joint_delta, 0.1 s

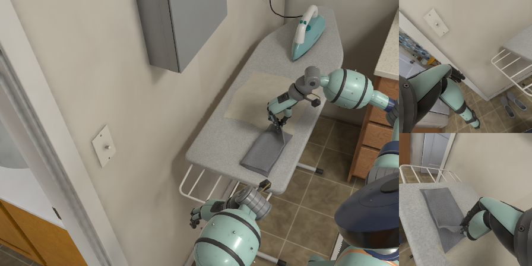R joints -21 80 38 110 95 -72 -15, 442 -462 941, -1 -1 -100, 87 49 -1, 0, tips 15 39 123, 22 49 125, 4 41 122, -13 47 121. L joints 123 32 -90 126 -95 90 -85, 426 52 1061, 0 0 -100, -100 0 0, 96, tips 15 12 123, 21 -106 124, 4 -106 125, -13 -107 122. Torso joints 302. Camera 117 577 2097, 36 -57 -74, -89 -45 -8

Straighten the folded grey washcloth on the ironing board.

R488443532526455473517500t504528486i497480490m501497498r500500500
